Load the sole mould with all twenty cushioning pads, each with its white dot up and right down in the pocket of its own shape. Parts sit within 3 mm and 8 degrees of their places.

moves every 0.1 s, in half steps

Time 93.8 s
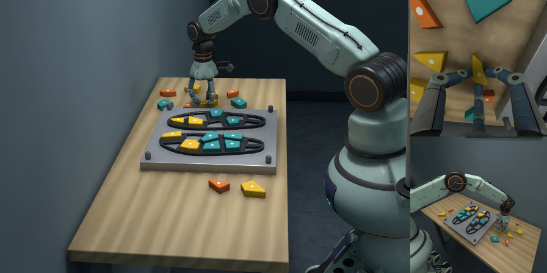C528 R499686675500600500453500412028t500478647i520511646m481511647e547583614

Rt500502500i498499500m501499500
Rt500509496i488493494m513493493
Rt500518490i477486485m524486484
R500498500t500523487i472484480m529484479
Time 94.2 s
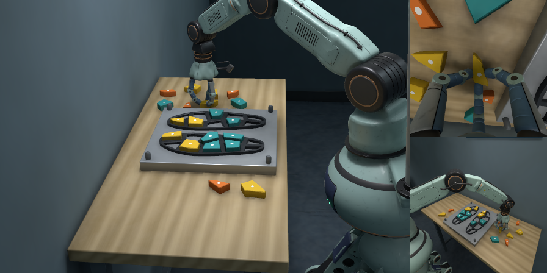C528 R499686675500600500453500412023t500481646i518510646m484509646e547583614

R499486496500508500500t500523487i470483479m529484479
R498472492500520500500t500525485i468481476m531483477
R493458483500538500500t500526484i467480474m532483475
R488450474500556500500i466480473m533483475
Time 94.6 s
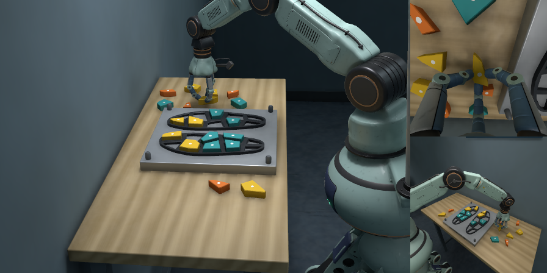C528 R498681673500600500440500420021t500482645i518510645m485508645e547579612

R486456467500570500500t500527483i465479472m533482474
R485468463500578500500t500526484
R485484463498582501500
R483494463498584501500
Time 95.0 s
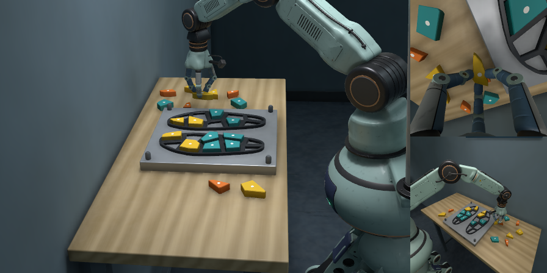C528 R495673665499600500407499464021t500482645i518510645m485508645e547573606

R483500463500584500500
R483500463500582500500
R485500463498582501500
R485500463498582501500m533483475
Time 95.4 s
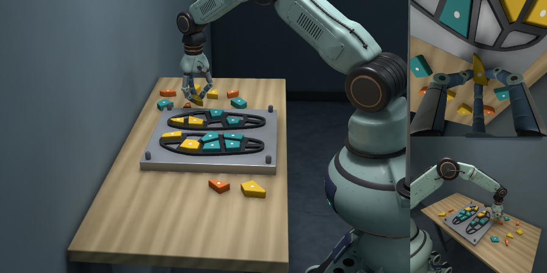C528 R491673658499600500402499518021t500482645i518510645m485508645e545570602

R483500463498584501500
R484500461498584501500
R485500463500584500500
R483500463499582498500
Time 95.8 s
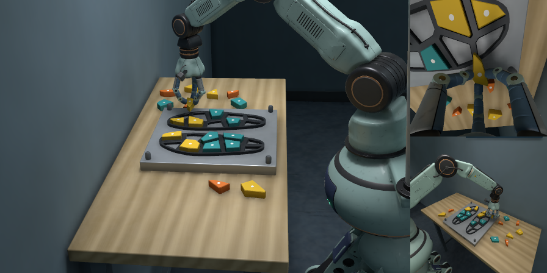C528 R488673650499600500431499572021t500482645i518510645m485508645e544568598

R483500463498584501500
R483500463500582500500
R485500465500580500500i465478471m533484475
R485500465500576500500
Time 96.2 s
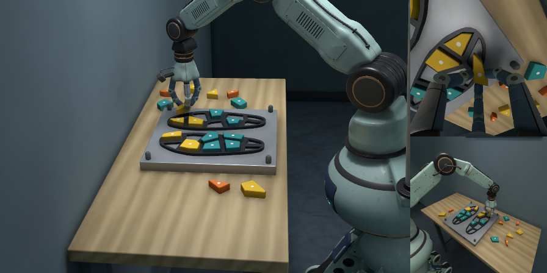C528 R484673642499600500485500599021t500482645i518510645m485508645e542566594

R488502472498564501500
R492506479498548501500
R495508489500528500500
R498508494500512500500
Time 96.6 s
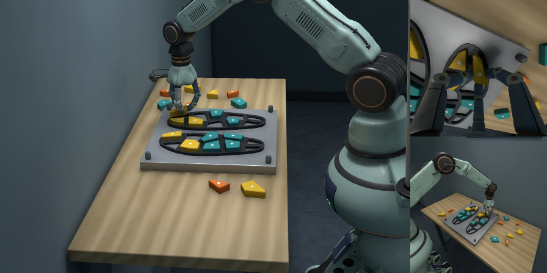C528 R482674637499600500529500596021t500482645i518510645m485509645e541566592

R499506498500504500500
hold
hold
R500504500501502502500t500525485i467479473m532485477
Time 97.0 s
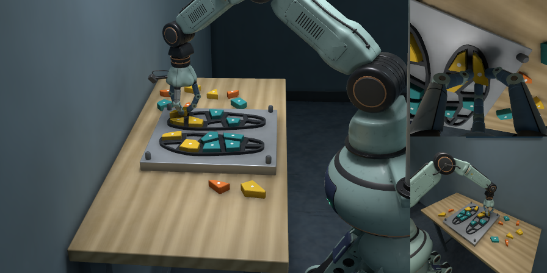C528 R481675636499600500531500595021t500482645i518510645m485509645e541566592

R502510501501504504500t500518490i475484483m524489485
R501510502t500506497i490494496m509496496
R500508500t500499500i500501500m499500500
Rt500497500i502502500m497501500
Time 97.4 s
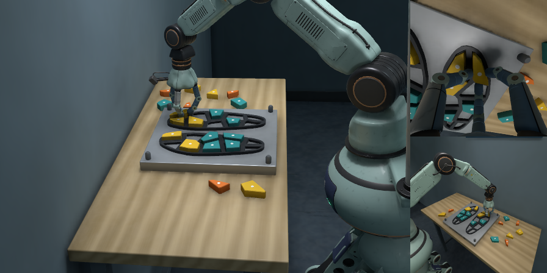C528 R482677637497600500532500595025t500480645i520511646m484510646e541567592

R498502501
hold
hold
hold
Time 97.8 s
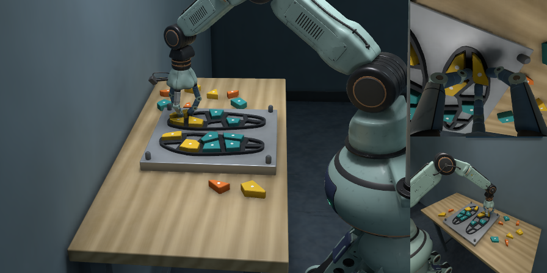C528 R481677637497600500532500595028t500478645i521512646m482510645e541567592

hold
hold
Rt500498500i501501500m498501500
hold
Rt500498500i502501500m497502500
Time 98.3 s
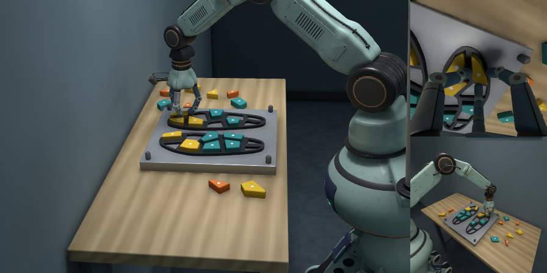C528 R481677637497600500532500595031t500477645i521513646m481511645e541567592

Rt500498501m497502501
Rt500497501m497502501
hold
hold
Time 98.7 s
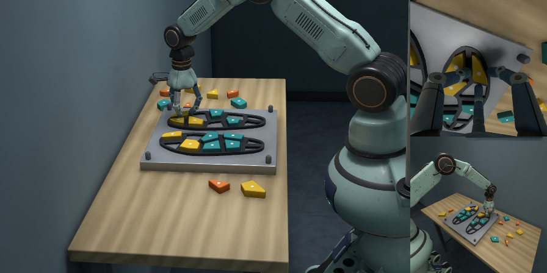C528 R481677637497600500532500595035t500475646i523513646m478513646e541567592

R500492500t500497501
R502480499
R502468499
R500464500m499500500
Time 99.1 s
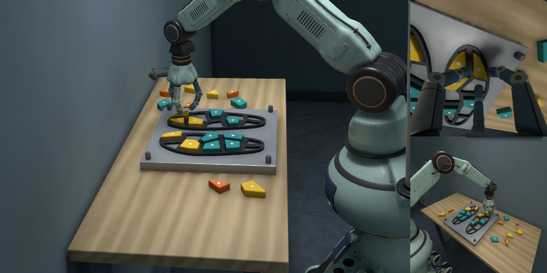C528 R481673637497600500532500595037t500473647i523513646m478513646e542565591

R498468501i501500500
R500476500m499501500
R500486500
hold
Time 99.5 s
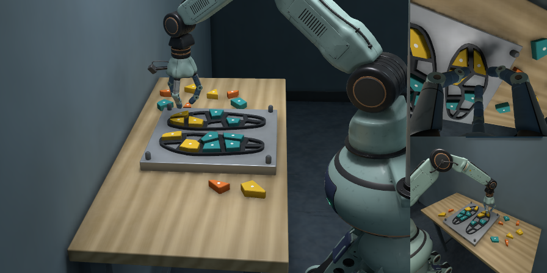C528 R481668637497600501532500595038t500473647i524513646m477514646e544563590

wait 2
B500498500
B500496500
B499493500
B499489500
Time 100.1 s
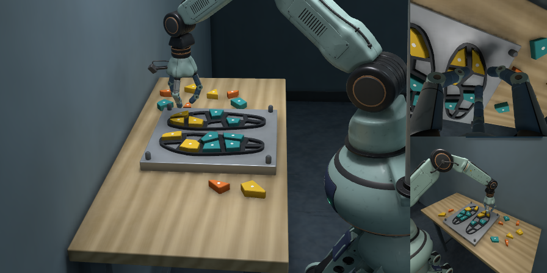C528 R482668638497600501532500595038t500473647i524513646m476514646e544563592

B499486499
B499483499
B499480500
B499478500
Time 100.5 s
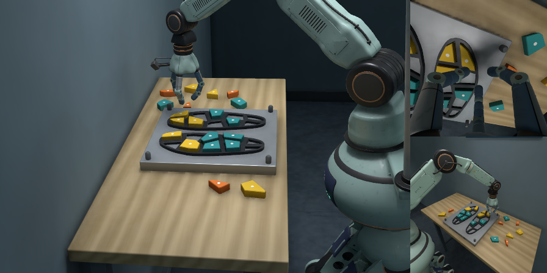C528 R483668645497600501532500595038t500473647i524513646m476514646e545563599

B499476500
B499473500
B499471499
B499469499
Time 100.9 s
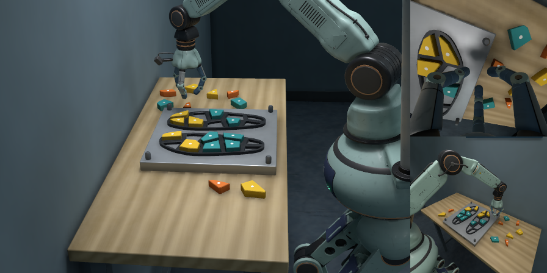C528 R485668657497600501533500595038t500473647i524513646m476514646e547563610

B498467499
B498465500
B498463500
B498462500
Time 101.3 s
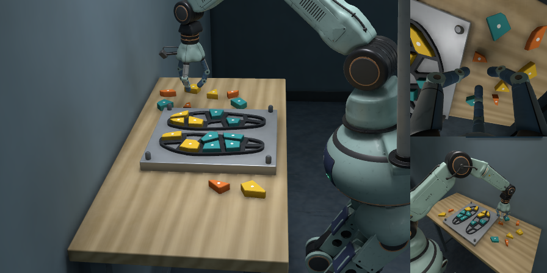C528 R488668672497600501533500595038t500473647i524513646m476514646e550563625

B498462499
B498461499
B498461499
B498461500
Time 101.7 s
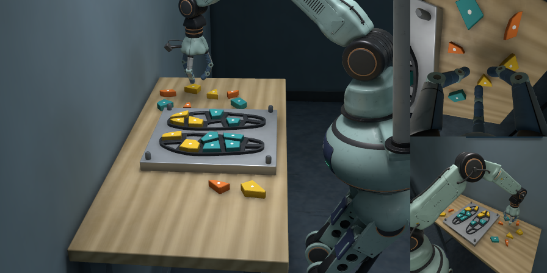C528 R491668689497600500533500594038t500473647i524513646m476514646e553563642

B498460500
B498460499
B498461499
B499462499
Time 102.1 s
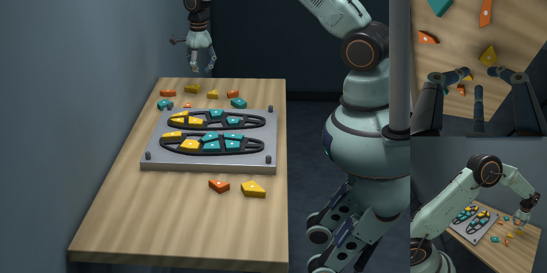C528 R494668706497600500533500594038t500473647i524513646m476514646e556563659

B499463500
B498464500
B498465499
B498467499
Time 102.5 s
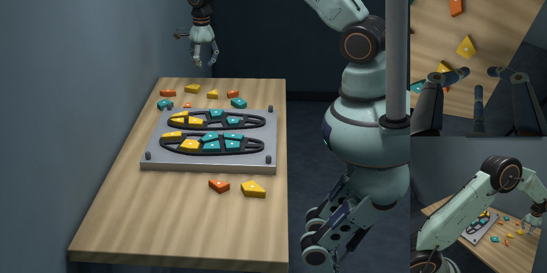C528 R497668722497600500533500594038t500473647i524513646m476514646e558563675

B499469500
B499471500
B499473499
B498476499
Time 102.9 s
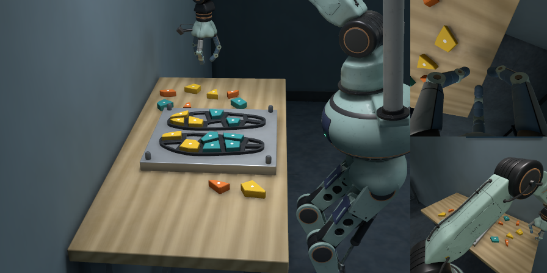C528 R499668734497600500533500594038t500473647i524513646m476514646e561563687

B499479500
B499481500
B499484500
B499487500
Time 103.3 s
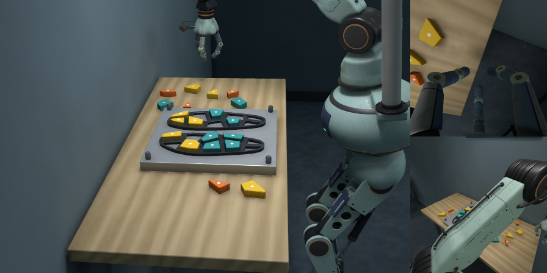C528 R500668743497600500533501594038t500473647i524513646m476514646e562563695

B500490500
B500493500
B500496500
hold
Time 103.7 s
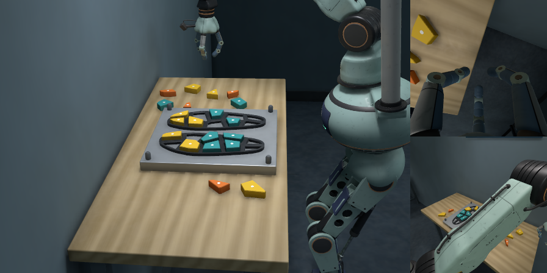C528 R501668746497600500533501594038t500473647i524513646m476514646e563563699

hold
hold
hold
hold
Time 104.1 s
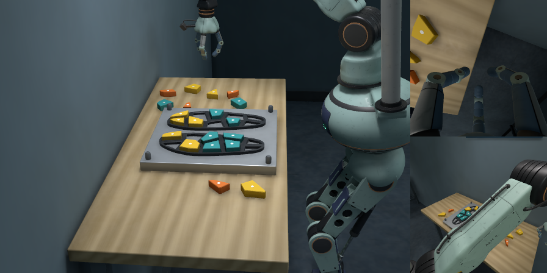C528 R501668746497600500533500594038t500473647i524513646m476514646e563563699

R495500489500496500500t500494500i505503500m494503500
R486500473500492500500
R473500450500486500500
R460500428499478498500
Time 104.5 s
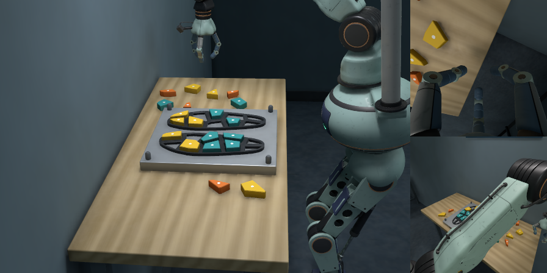C528 R497668738497600500526500597050t500467647i528516646m471517646e561562696

R451500410499472498500
R443500398500468500500
R442500394500468500500
R442500394499468498500
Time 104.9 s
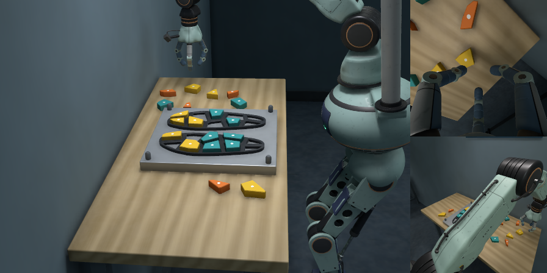C528 R484668716499600500502500600051t500467647i529516646m471517646e556563686

R442504394499468498500
R441510392500466500500
R441524392498466501500
R442536394498468501500
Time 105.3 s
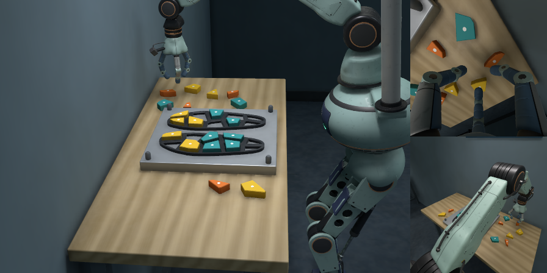C528 R471672693500600500477500597051t500467647i529516646m471517646e549569676

R447546405500472500500
R455546419500476500500
R469538443498482501500
R481528464498488501500
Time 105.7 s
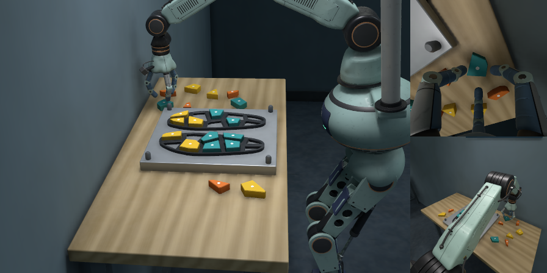C528 R463680679500600500463500593051t500467647i529516646m471517646e541579669

R491514484
hold
hold
hold
R501510502501500502500
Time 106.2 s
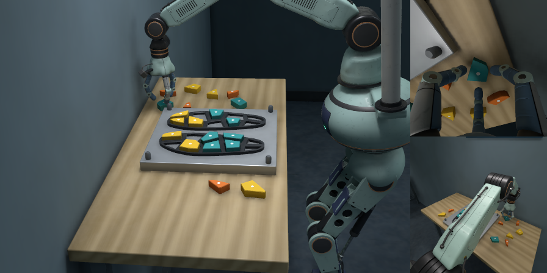C528 R462682677500600500461500592051t500467647i529516646m471517646e540581668

R499518502
R499520502
R498516501t500505500i497498500m504498500
R500510500
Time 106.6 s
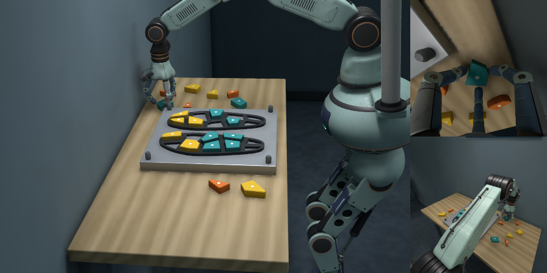C528 R462686677499600500461500592047t500469647i527515646m472516646e539583668

R500506500t500505500i497498500
Rt500504500i497498500m504498500
Ri497498500
Rt500501500i500501500m499500500
Rt500512495i486492494m514492494
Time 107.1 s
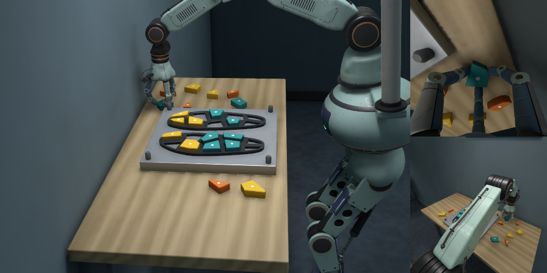C528 R462686677499600500461500592041t500473647i525514646m475515647e539583668

R500498500t500524489i472484484m528484484
R500488500t500531483i464479475m537479475
R501472498i464479475
R509456489500504500500t500529484m534480476
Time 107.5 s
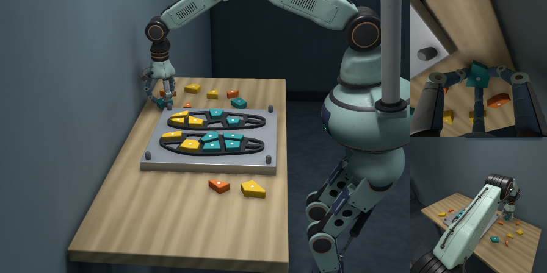C528 R462683677499600500461500592036t500476646i524514645m477514645e540581668

R520446475500508500500m534480477
R538446453500514500500t500528485i465479476
R557454433500522500500
R571472416499528498500
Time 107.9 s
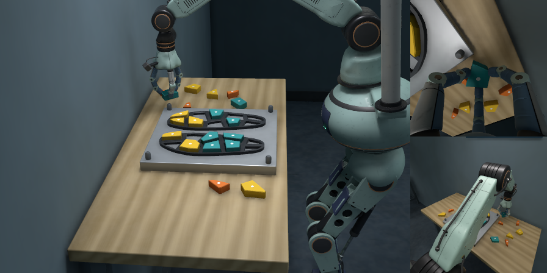C528 R469673667499600500471500596036t500476646i524514645m477514645e547568663

R580488404499532498500
R583498400499534498500
R583500400500534500500
R581500401500532500500
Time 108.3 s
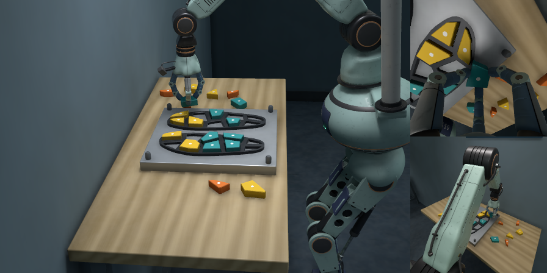C528 R487671646499600500495500600036t500476646i524514645m477514645e557556654

R581500401499532498500
R575500409498530499500
R563502423498526499500
R545510447499518498500
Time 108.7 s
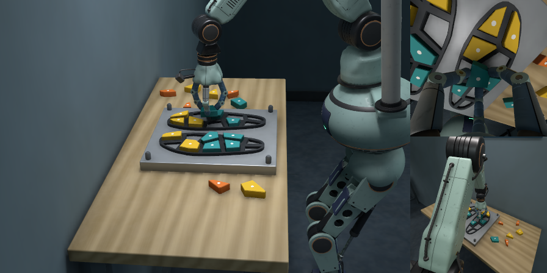C528 R502671626499600500517500599036t500476646i524514645m477514645e565550646

R528518467500512500500
R513520486
R503516497
R500510500498500499500
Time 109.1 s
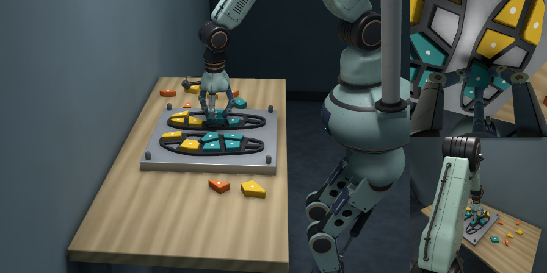C528 R506675622498600501522500597036t500476646i524514645m477514645e565551643

hold
hold
hold
R498504501t500524488i470481481m530483482
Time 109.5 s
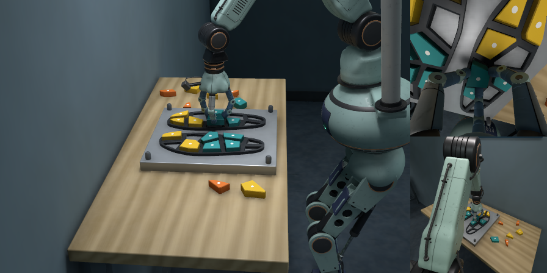C528 R506675622499600500522501597036t500476646i524514645m477514645e565551644

R498508501502502501500t500517493i478486489m522487489
R498510501t500506498i492495497m508495497
R500508500500500500500t500499500i500501500m499500500
R501506502t500497500i502502500m498501500
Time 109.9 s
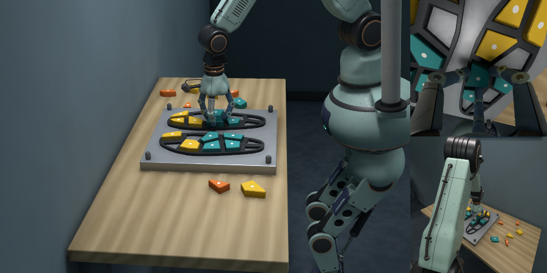C528 R506677622499600500523500597040t500473646i525515646m476515646e564552643

Rm498501500
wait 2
Rt500499500
Rt500498500
R500498500
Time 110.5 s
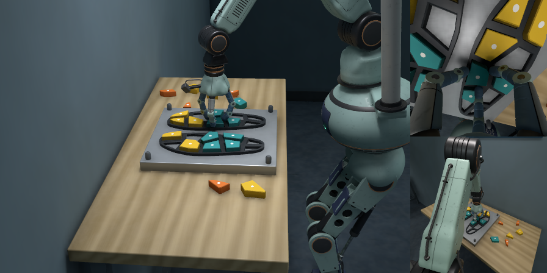C528 R506677622499600500523500597044t500471646i526516646m474515646e564552643

R500490500
R499482502t500499500m499500500
R493480512t500499500i501500500
R486484525498498499500t500504501i497498501m503498501
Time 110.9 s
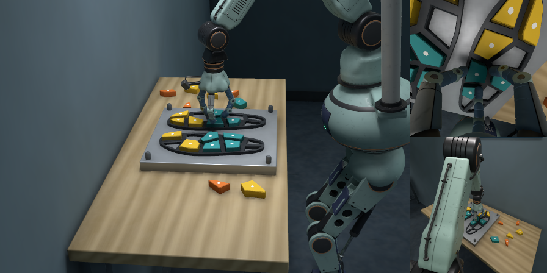C528 R505674623499600500523500597045t500469646i527516646m474515646e565551644

R474490547498496499500m503498501
R463496571498494501500t500505500m503498500
R454500591496494501500t500501500m501499500
R449502603494492502500t500509497i490494496m510494496
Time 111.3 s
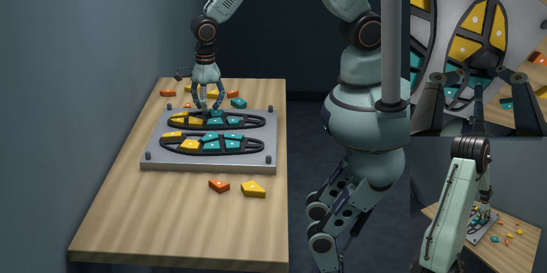C528 R498673637499600498519503598038t500474647i524514647m477513647e562552651

R446508608494492500500t500502500i497498500m503499500
R447516605496492499500t500509497i489494496m510494496
R452528598496492501500t500497501i502501502m497501502
R458536583498494501500
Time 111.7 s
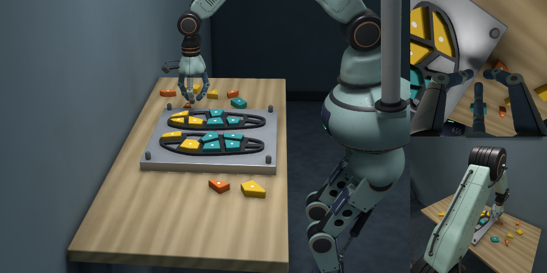C528 R487677660499600493513507599021t500481645i516509645m484509644e555558662

R469534559498496501500i505503502m495503502
R481526535
R492512515
hold
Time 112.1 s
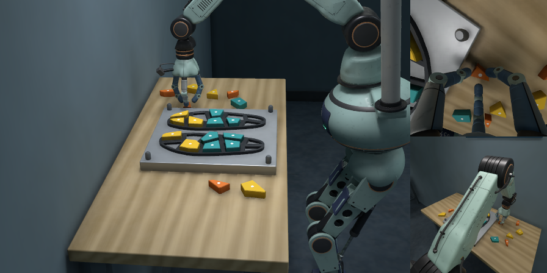C528 R483682669500600492511508599031t500476646i520512647m479512646e550564667

R500500500
hold
hold
R500508500
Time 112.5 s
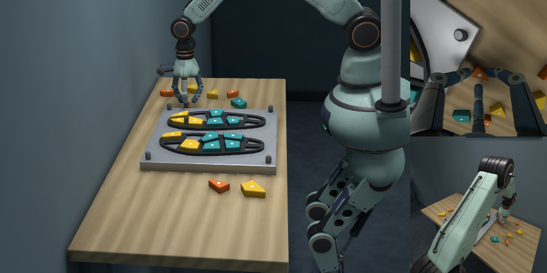C528 R483682669499600492511508599032t500476646i521512647m479512646e550564667

R500514500501498502500
R500518500
R500516500t500505500i496497500m504498500
R500512500
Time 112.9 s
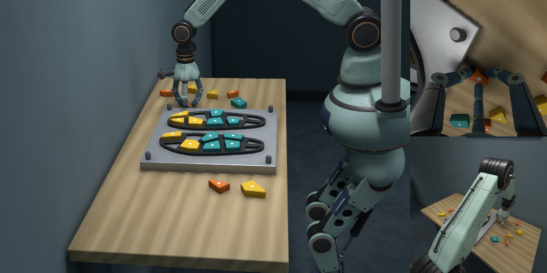C528 R483686669498600492510508599028t500479646i519511647m481511646e549566667

R500506500t500505500i496497500m504498500
R500502500t500505500i495498500m504498500
Rt500502500i498500500m502499500
Rt500510495i485492492m514492492
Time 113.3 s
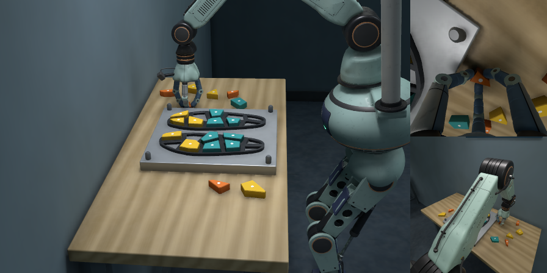C528 R483686669498600492510508599021t500482647i516509647m483510647e549566667

Rt500521487i473484480m527484481
R502500499t500524485i469482475m531482476
R505488494500492500500t500525484i468481473m533482474
R507472490500480500500t500525484i467481472m534481472
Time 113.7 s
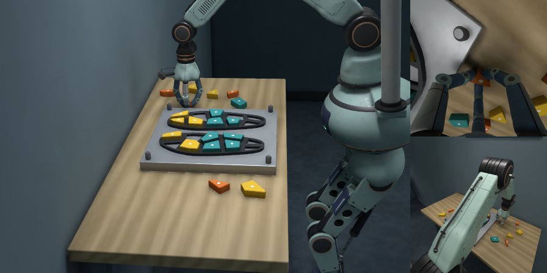C528 R483685668499600492506508600016t500485645i514508645m485509645e549565667

R515456479500462500500i466481472
R520446467500446500500t500525484
R525448457500432500500
R530458452500422500500
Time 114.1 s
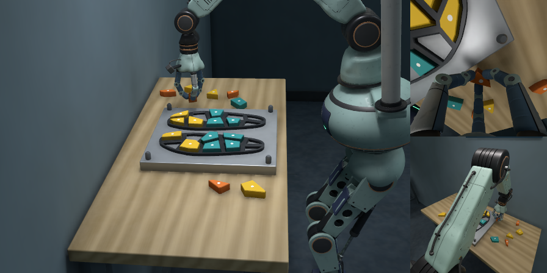C528 R488674661501600493463507593016t500485645i514508645m485509645e555558663

R532474451500418500500
R532490451499416498500
R532498451499416498500
R532500451500418500500
